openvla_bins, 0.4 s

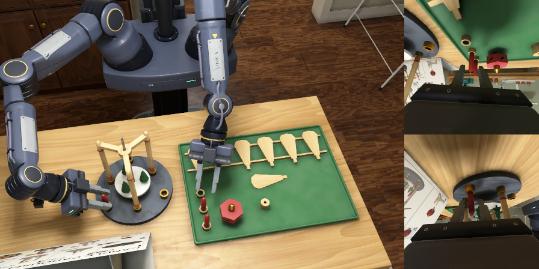R -260 174 1135, 68 28 67, -24 -79 57, 32. L 11 140 1135, -13 98 16, 98 15 -11, 32. Base. Camera 1082, 1 -60 -80

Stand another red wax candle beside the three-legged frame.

121 125 121 127 128 128 86 127 130 127 128 128 128 73 128 128 128
